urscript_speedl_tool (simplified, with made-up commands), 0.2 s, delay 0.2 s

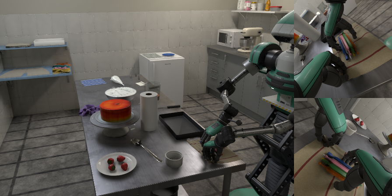R 351 735 1238, 0 100 0, -95 0 -31, 67, tips 15 6 125, 21 88 125, 4 88 125, -12 89 122, -28 90 109. L 331 739 1121, 0 100 0, 33 1 -95, 12, tips 15 -33 124, 21 -60 126, 4 -61 125, -13 -61 122, -27 -63 110. Base. Camera 1594, 0 34 94, 100 1 0

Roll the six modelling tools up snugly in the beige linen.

right: speedl(in_tool([-0.001, -0.009, 0.000, 0.00, 0.00, -0.02]), a=5)
right: rq_move(77)
right: set_thumb([0.000, 0.000, 0.000])
right: set_index([0.000, 0.000, 0.000])
right: set_middle([0.000, 0.000, 0.000])
right: set_ring([0.000, 0.000, 0.000])
right: set_little([0.000, 0.000, 0.000])
left: speedl(in_tool([0.000, 0.000, 0.000, 0.00, 0.00, 0.00]), a=5)
left: rq_move(212)
left: set_thumb([0.000, 0.000, 0.000])
left: set_index([0.000, 0.000, 0.000])
left: set_middle([0.000, 0.000, 0.000])
left: set_ring([0.000, 0.000, 0.000])
left: set_little([0.000, 0.000, 0.000])
set_base([0.000, 0.000, 0.00])
